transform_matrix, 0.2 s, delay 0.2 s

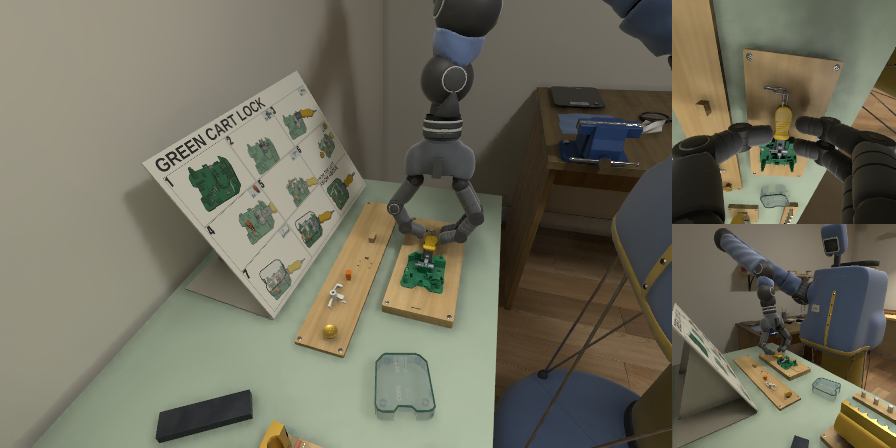R 502 30 45, -2 26 -96, -100 0 3, 24, tips 0 -24 159, 15 22 160, -15 22 160. Camera 487 543 475, 28 -74 -62, -95 -30 -8
matrix: -0.009 -1.000 -0.024 0.502 -0.964 0.002 0.264 0.030 -0.264 0.025 -0.964 0.045; gripper: 0.024; thumb: 0.000 -0.024 0.159; index: 0.015 0.022 0.160; middle: -0.015 0.022 0.160

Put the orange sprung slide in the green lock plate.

matrix: 0.223 -0.974 -0.046 0.518 -0.949 -0.228 0.219 0.042 -0.224 -0.006 -0.975 0.062
